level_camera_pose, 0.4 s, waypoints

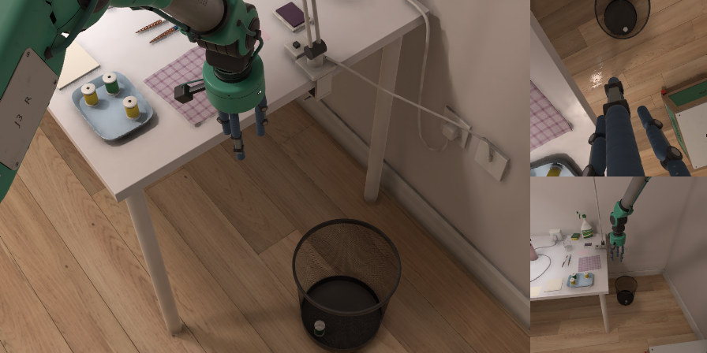R -78 1123 880, 2 100 6, 81 2 -58, 56. Camera 1935, -3 82 58, 100 3 0
R481781470502600506581502442056

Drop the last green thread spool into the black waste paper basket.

R449769488500600501591500458056
